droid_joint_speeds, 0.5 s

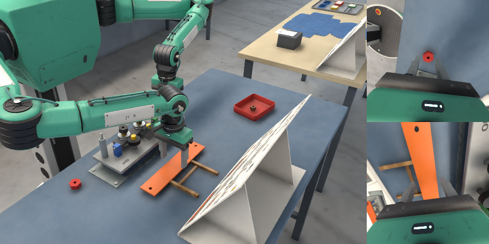R joints 83 18 -93 83 84 -84 -25, 632 -31 46, 0 -1 -100, -100 -1 0, 68. L joints 86 51 -102 129 78 -80 0, 432 196 47, 1 0 -100, 98 19 1, 42. Torso joints 636. Base. Camera 1102 -624 713, -48 66 -57, 81 59 -1

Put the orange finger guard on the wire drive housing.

[-0.07, -0.01, -0.02, -0.03, -0.06, 0.07, -0.02, 0.38, 0.00, 0.00, 0.00, 0.00, 0.00, 0.00, 0.00, 0.62, 0.000, 0.000, 0.000, 0.000]
